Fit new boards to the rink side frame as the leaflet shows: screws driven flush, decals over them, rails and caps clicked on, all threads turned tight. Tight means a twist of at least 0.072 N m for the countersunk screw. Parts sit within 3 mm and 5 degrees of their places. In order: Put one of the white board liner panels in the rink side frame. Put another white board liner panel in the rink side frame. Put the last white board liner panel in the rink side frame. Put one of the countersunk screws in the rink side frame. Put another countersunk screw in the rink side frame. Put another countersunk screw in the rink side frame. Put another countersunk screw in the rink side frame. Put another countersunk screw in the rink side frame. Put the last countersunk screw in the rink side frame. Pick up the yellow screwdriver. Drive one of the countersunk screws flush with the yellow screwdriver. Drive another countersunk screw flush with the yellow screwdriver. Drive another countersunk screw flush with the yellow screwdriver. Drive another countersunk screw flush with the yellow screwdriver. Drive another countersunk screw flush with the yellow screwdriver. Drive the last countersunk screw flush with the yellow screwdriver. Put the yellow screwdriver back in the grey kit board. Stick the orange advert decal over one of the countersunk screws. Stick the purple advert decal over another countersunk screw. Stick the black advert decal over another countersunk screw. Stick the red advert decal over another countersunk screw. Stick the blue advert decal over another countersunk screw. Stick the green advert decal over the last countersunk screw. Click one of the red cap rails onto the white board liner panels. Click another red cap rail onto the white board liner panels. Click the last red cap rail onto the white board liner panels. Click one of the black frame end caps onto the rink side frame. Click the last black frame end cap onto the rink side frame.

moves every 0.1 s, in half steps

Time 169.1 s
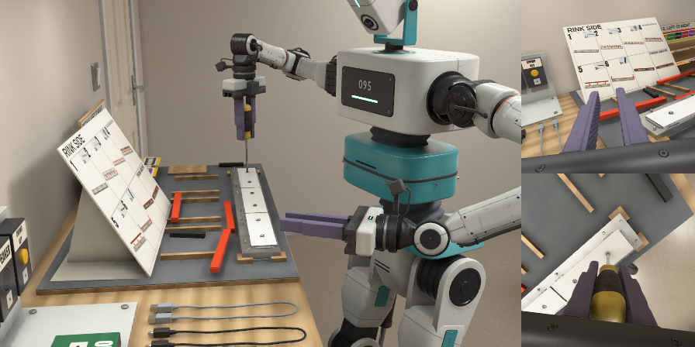C516 R485599672501600500565499576029e526553731 L507602511406500534534500594024e636567479

R500504497500410500500
R500504497499396502500
R501504498498394499500
R501504498498394499500
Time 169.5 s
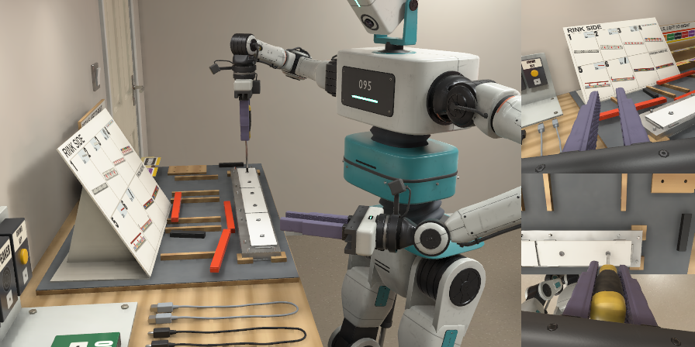C516 R485599671500600500496500600029e525553731 L507602511406500534534500594024e636567479

R501504498500392500500
R501504498500392500500e499506502
R501504498500394500500
R500504500500394500500
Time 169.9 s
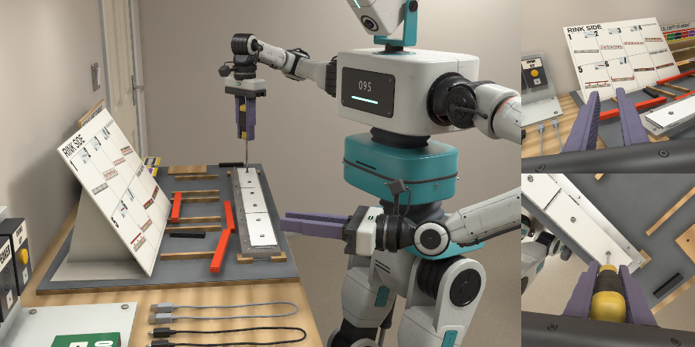C516 R485599671500600501427500568029e525553730 L507602511406500534534500594024e636567479

R500504500500392500500
R500504500500392500500
R500504500500394500500
R500504500499394502500
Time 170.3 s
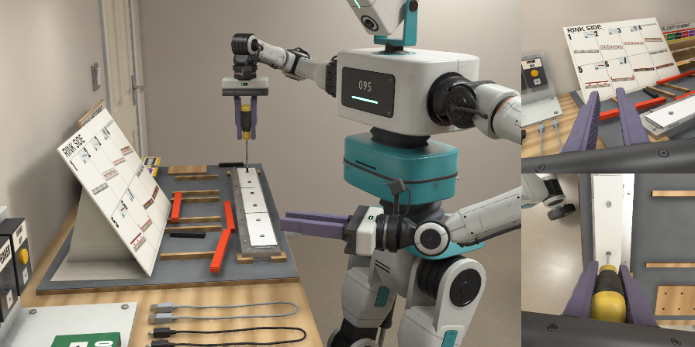C516 R486599671500600501400500496029e525553730 L507602511406500534534500594024e636567479

R502504501499392502500e506508502 Le502500501
R500504500499392502500
R499502502500400500500
R497498500500436500500
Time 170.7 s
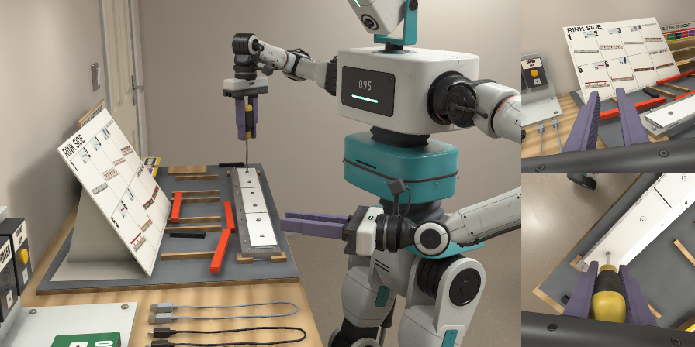C516 R486599671500600500428501430029e525554731 L507602511406500534534500594024e636567479

R500492500
R500490500499496502500
hold
hold
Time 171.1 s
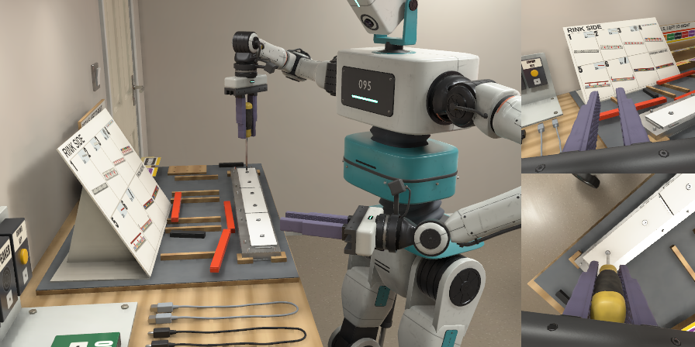C516 R486598671500600500431500427029e526554731 L507602511406500534534500594024e636567479

hold
R500504500500492500500
R502508501500486500500
R500508503500486500500
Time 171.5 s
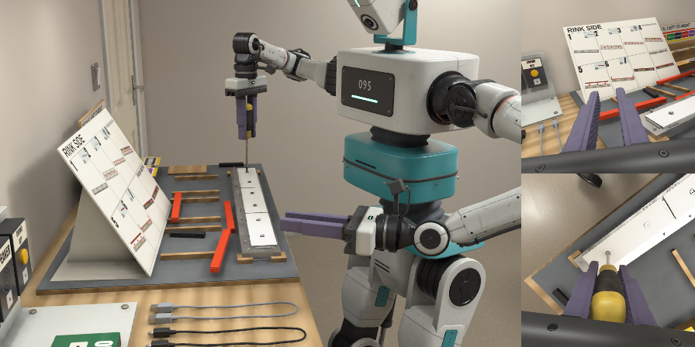C516 R486599671500600500435500424029e526554731 L507602511406500534534500594024e636567479

R500506503500490500500
R499510502500494500500
R500514500500504500500
R498516499500542500500
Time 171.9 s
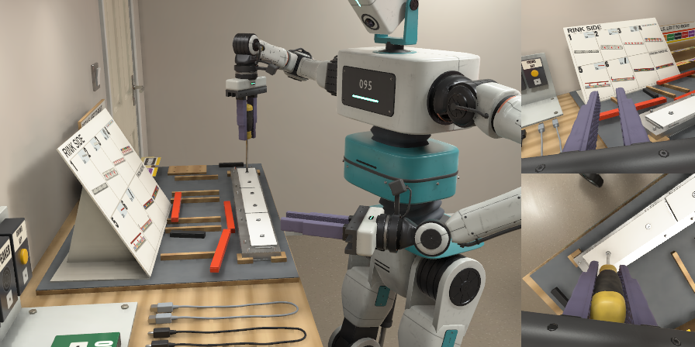C516 R486599671500600500435499424029e527554731 L507602511406500534534500594024e636567479

R498518499501580498500
R497518500501598498500
R497518500500602500500e502504504
R497518500500604500500e503504502
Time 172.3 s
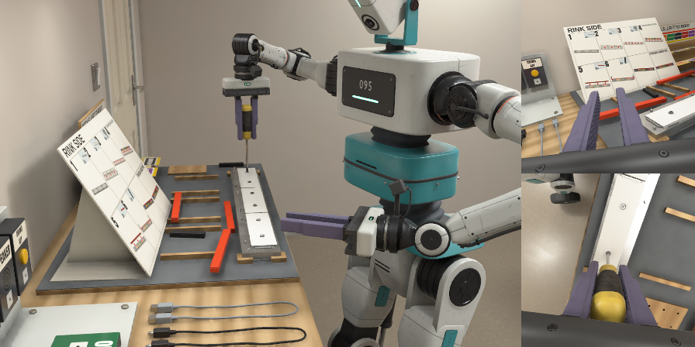C516 R486599671500600500401500486029e526553731 L507602511406500534534500594024e636567479

R497518500500602500500e503502502
R496518502500602500500e505500504
R496518502500604500500e506500505
R498518503500604500500e508500503
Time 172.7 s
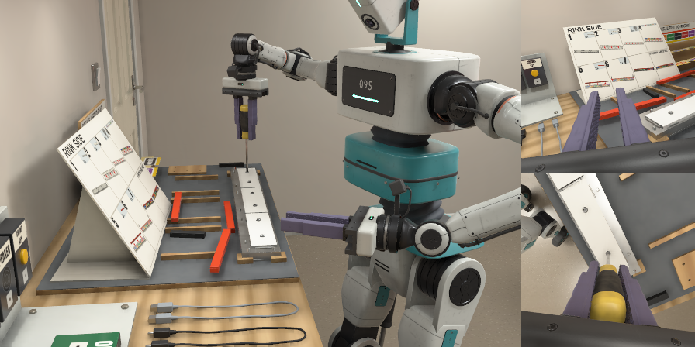C516 R485599671500600500419500559029e525553731 L507602511406500534534500594024e636567479

R498518503500602500500e508502503
R498518503500602500500
R498518503500602500500
R498518503500604500500
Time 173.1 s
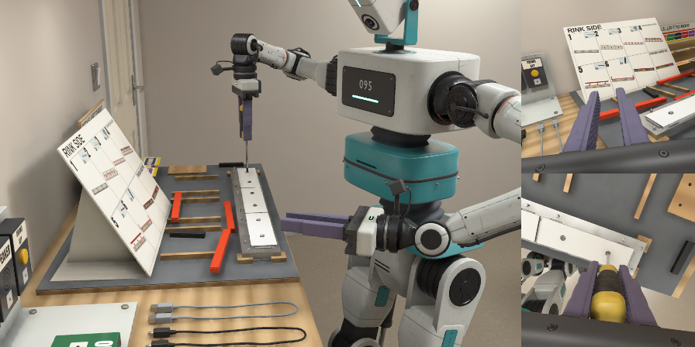C516 R485599671500600500481500598029e526553731 L507602511406500534534500594024e636567479

R498518503500596500500
R499518502500560500500
R499518502500524500500
hold
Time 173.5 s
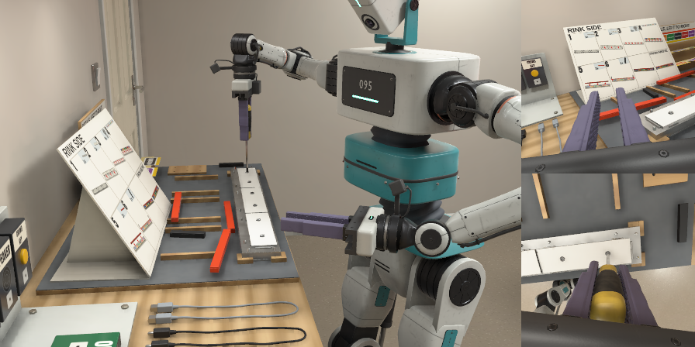C516 R485600671500600500518500598029e526553731 L507602511406500534534500594024e636567479

hold
R499518502500542500500
R498518503500582500500
R499518504500598500500e506502505
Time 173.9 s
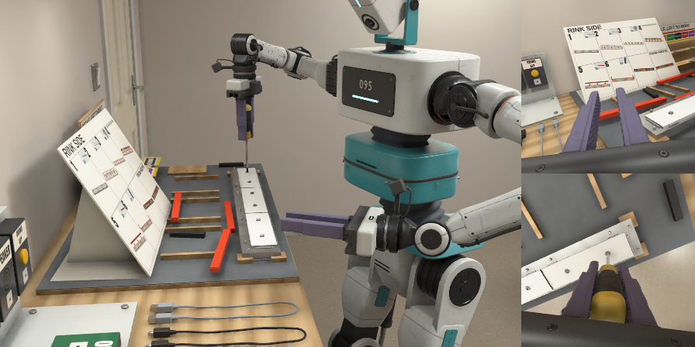C516 R485600672500600500554500584029e526552731 L507602511406500534534500594024e636567479

R500518503500594500500e508504503
R499518502500560500500e505504504
R499518502500522500500
hold
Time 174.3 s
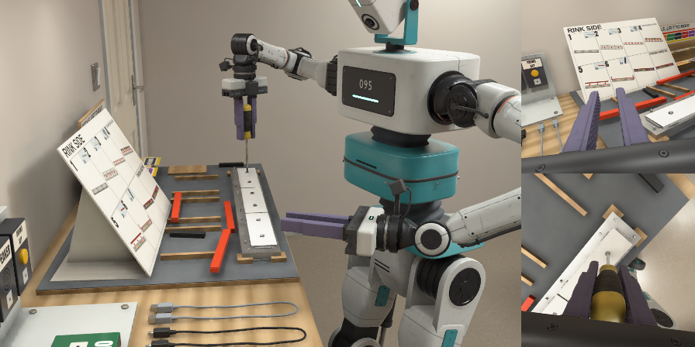C516 R485600672500600500580500560029e527553731 L507602511406500534534500594024e636567479

hold
R499518502500542500500
R499518502500584500500
R500518503500600500500
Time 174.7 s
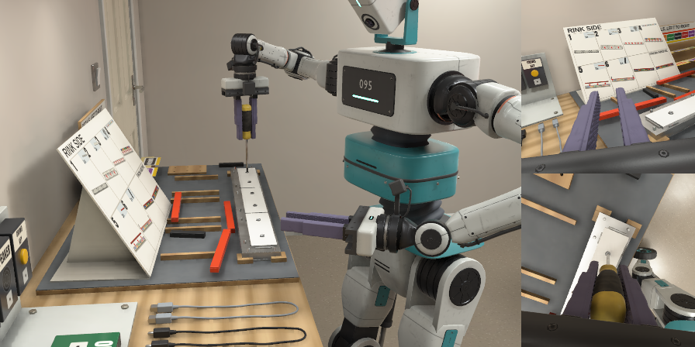C516 R485600672500600500597500525029e527553731 L507602511406500534534500594024e636567479

R502518501502594501500
R499518502502560501500
R499518502500522500500
hold
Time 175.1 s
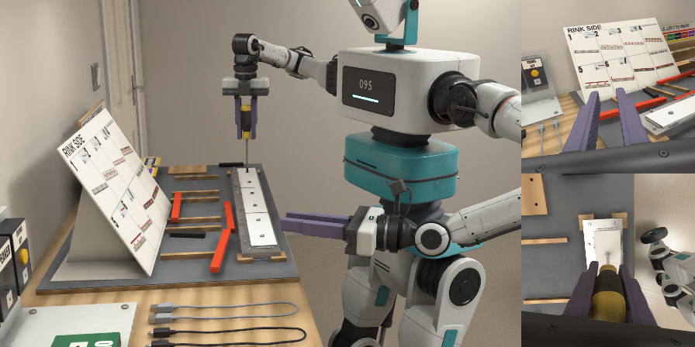C516 R486600672500600500599500489029e528552731 L507602511406500534534500594024e636567479

hold
R497510500500490500500
R497504500501474498500
R497504500500442500500
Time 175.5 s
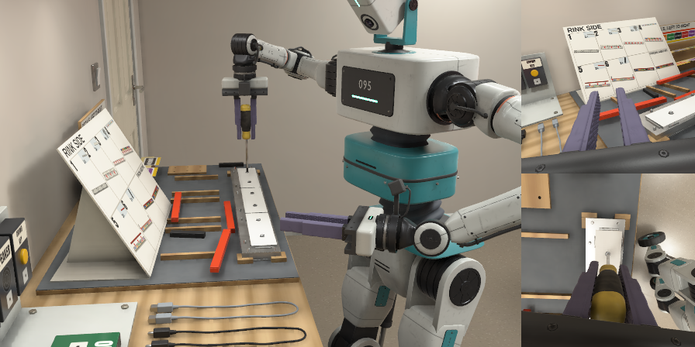C516 R485600672501600500600499504029e527552731 L507602511406500534534500594024e636567479

R497504500502412501500e497504500
R497504500500398503500
R497504500500394500500
R498504499500394500500
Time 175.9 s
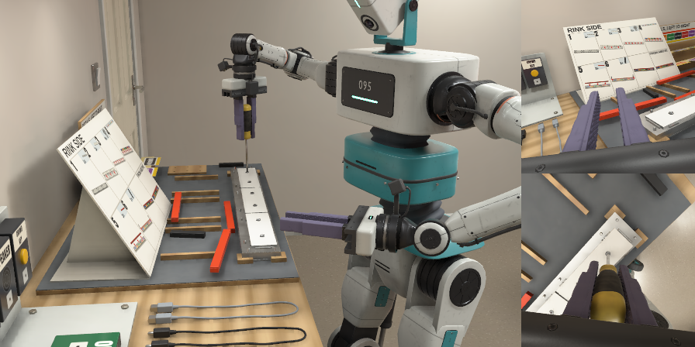C516 R485600672501600499570500571029e527553731 L507602511406500534534500594024e636567479

R498504499502394501500
R498504499502394501500
R498504499500394500500e496506499 Le500498500
R498504499500396500500
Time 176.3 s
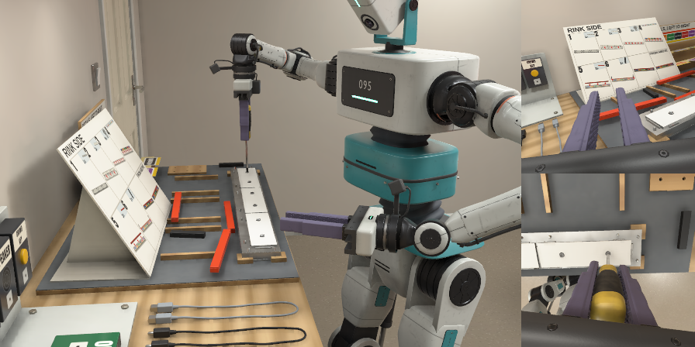C516 R485599671500600500509500600029e526553731 L507602511406500534534500594024e636567479

R500504500500396500500
R501504498500394500500
R501504498502394501500
R502504501502396501500
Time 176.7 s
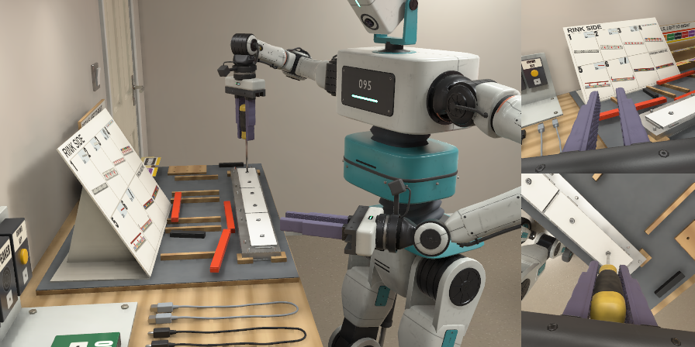C516 R485599671500600500436500577029e526553731 L507602511406500534534500594024e636567479

R502504501500396500500e500504503
R502504501500394500500
R502506501500402500500
R502510501500438500500
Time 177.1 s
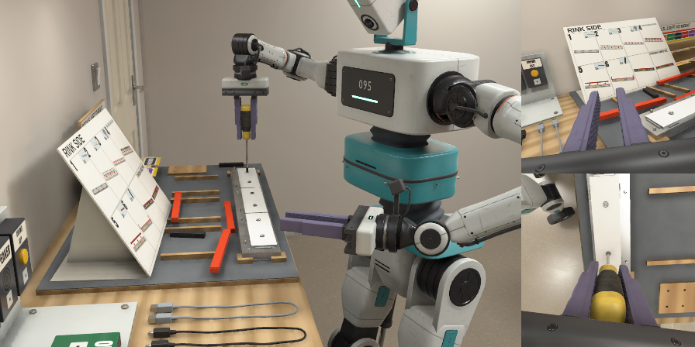C516 R486599671500600499400500505029e526553731 L507602511406500534534500594024e636567479

R499514502502482501500
R499516502500530500500
R497518500500558500500
R497518500500544500500
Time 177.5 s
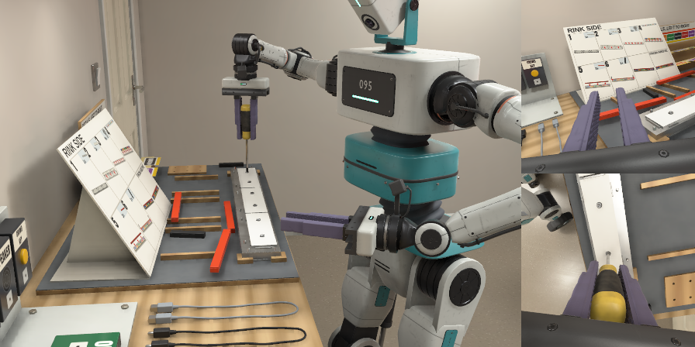C516 R485599671500600500404500527029e526553731 L507602511406500534534500594024e636567479

R499518502501518498500
R499518502
hold
R499518502500506500500
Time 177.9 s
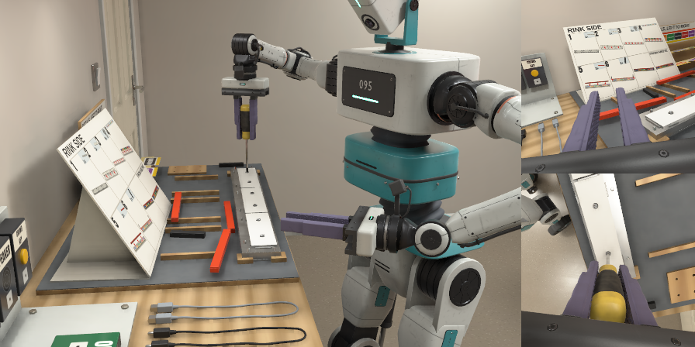C516 R485599671500600500405500531029e526553731 L507602511406500534534500594024e636567479

R499518502500542500500e504506501 Le500498500
R498518503500580500500e504506501
R498518503500596500500
R498518503500594500500
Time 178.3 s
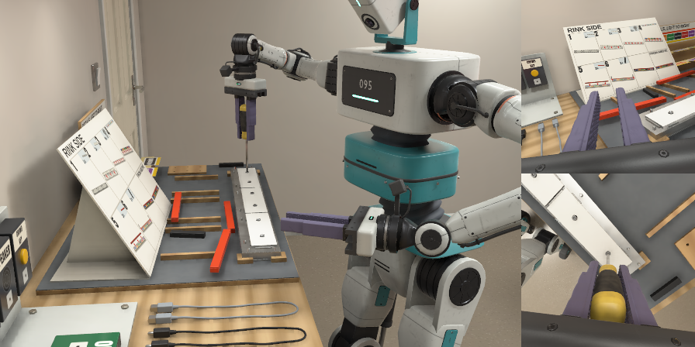C516 R485599671500600500436500577029e526553731 L507602511406500534534500594024e636567479

R499518502500560500500
R499518502500522500500
hold
hold
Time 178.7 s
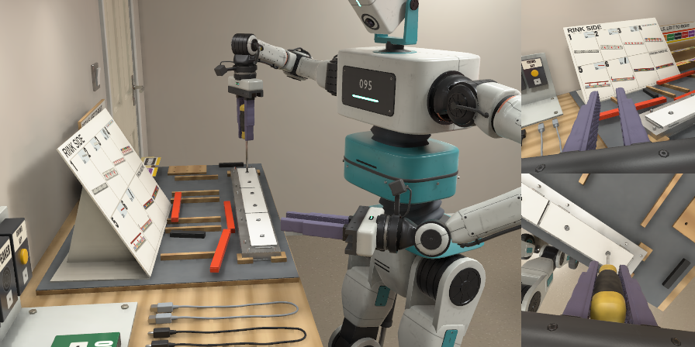C516 R485599671500600500451500587029e526553731 L507602511406500534534500594024e636567479

R499518502500544500500
R498518503500584500500
R498518503500600500500
R498518503500594500500
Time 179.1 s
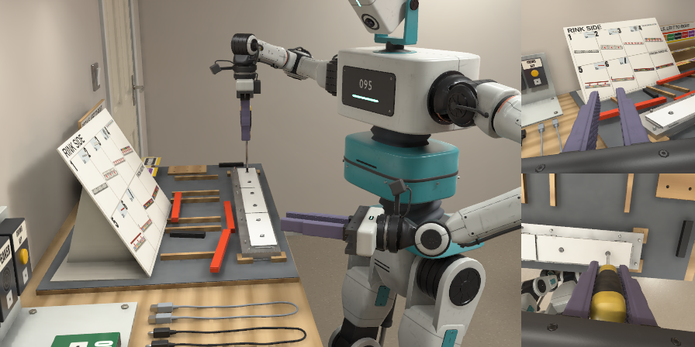C516 R485600671500600500506500600029e526553731 L507602511406500534534500594024e636567479

R499518502500560500500
hold
hold
hold
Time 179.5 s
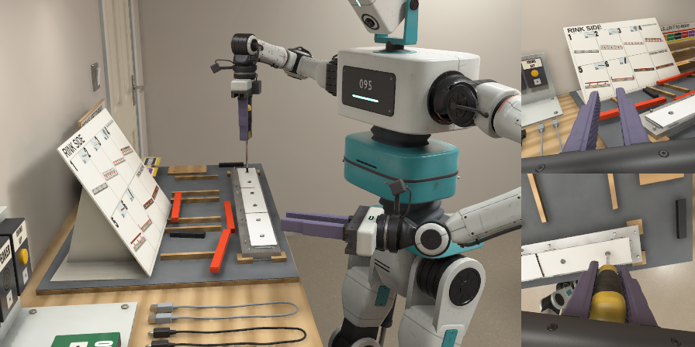C516 R485600672500600500523500597029e526552731 L507602511406500534534500594024e636567479

R499518502500542500500e503506502
R499518504500584500500e505504504
R499518504500600500500e508504503
R500518503500594500500
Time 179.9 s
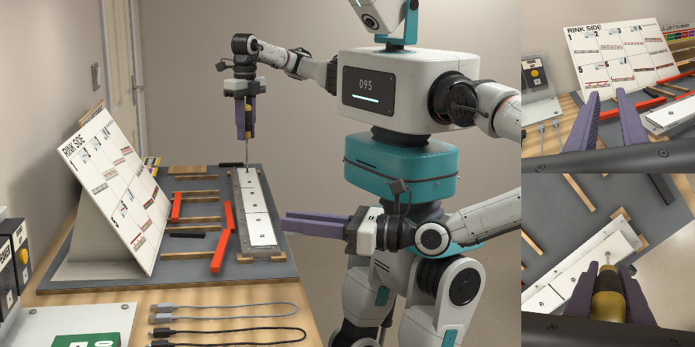C516 R485600672500600500572500569029e527553731 L507602511406500534534500594024e636567479

R499518502500560500500
R499518502500524500500
hold
hold
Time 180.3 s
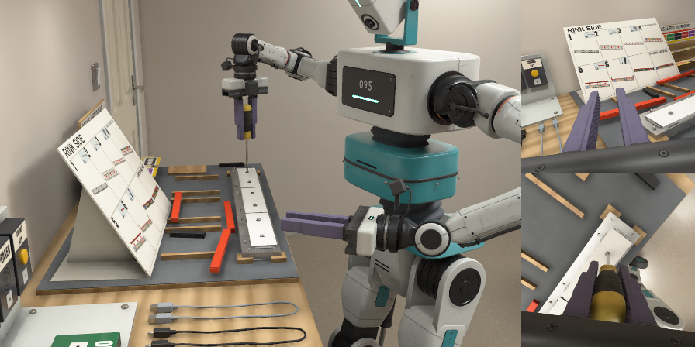C516 R485600672500600500584500555029e527553731 L507602511406500534534500594024e636567479

R499518502500542500500
R499518502500584500500
R500518503500600500500
R502518501500594500500
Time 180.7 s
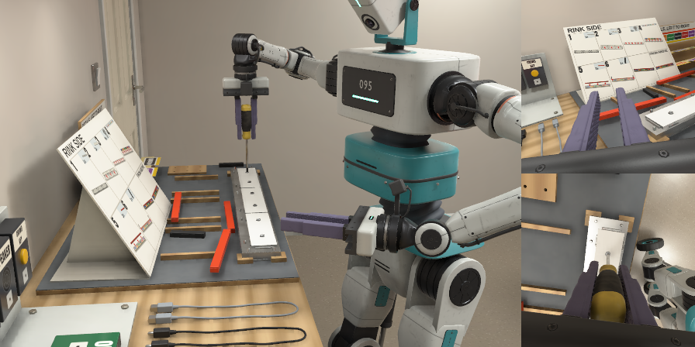C516 R486600672500600500600500501029e527553731 L507602511406500534534500594024e636567479

R500518500500560500500
hold
hold
hold
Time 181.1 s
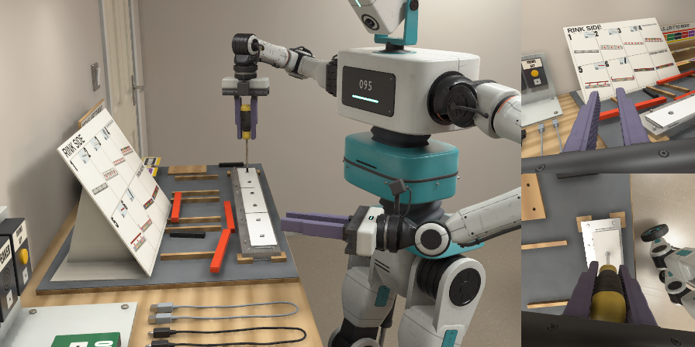C516 R486600672500600500599500484029e527552731 L507602511406500534534500594024e636567479

R499510502500490500500
R497504500500474500500
R497504500500442500500e497504500
R497504500500412500500
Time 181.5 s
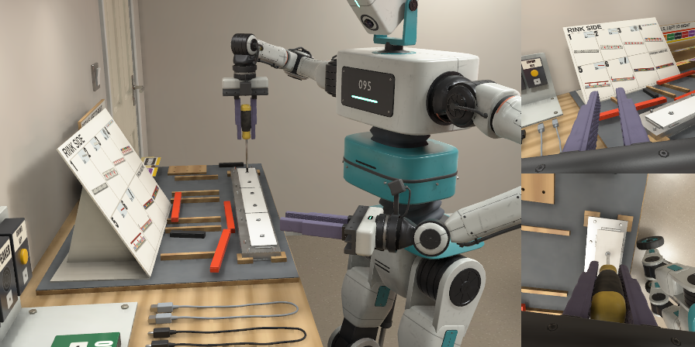C516 R485600672500600500600500506029e527553731 L507602511406500534534500594024e636567479

R497504500500398500500
R498504499500396500500
R498504499502394501500
R498504499502394501500e496506499 Le500498500
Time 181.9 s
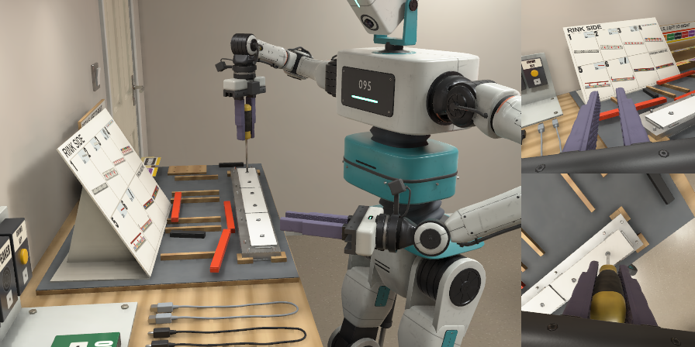C516 R485600672500600500559500580029e527552731 L507602511406500534534500594024e636567479

R498504499500396500500
R498504499500396500500
R501504498500396500500
R501504498500394500500
